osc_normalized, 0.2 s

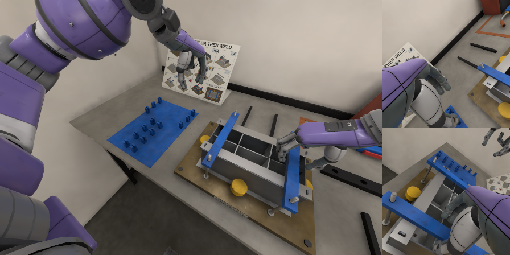R 460 -98 137, 0 -1 -100, 1 100 -1, 43, tips 15 17 124, 24 76 125, 6 76 126, -10 40 66. L 497 237 247, 0 0 -100, -95 30 0, 46, tips 15 -17 124, 23 -77 125, 6 -78 125, -10 -40 66. Base. Camera 171 42 435, 60 36 -71, 52 -85 0

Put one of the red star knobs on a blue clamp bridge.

[-0.003, 0.001, 0.142, 0.010, 0.006, -0.069, 0.09, 0.000, 0.000, 0.000, 0.000, 0.000, 0.000, 0.000, 0.000, 0.000, 0.000, 0.000, 0.000, 0.109, -0.210, -0.088, 0.000, 0.000, -0.022, 0.04, 0.000, 0.000, 0.000, 0.000, 0.000, 0.000, 0.000, 0.000, 0.000, 0.000, 0.000, 0.000, 0.000, 0.000, 0.000]
